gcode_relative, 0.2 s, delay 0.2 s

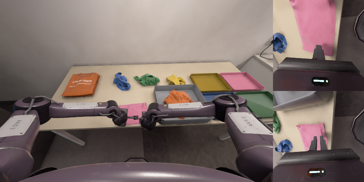R 432 -70 71, 48 1 -88, -88 -6 -48, 10. L 453 76 65, 45 -2 -89, -89 11 -45, 0. Base. Head 0 50. Camera 132 -16 754, 64 1 -77, 0 -100 -1

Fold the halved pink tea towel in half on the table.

T1 G91 G1 X2.3 Y0.9 Z0.0 A0.1 B-0.6 C-0.6 S0.2
T2 G91 G1 X-0.2 Y3.1 Z-0.3 A0.1 B-0.5 C1.1 S0.0
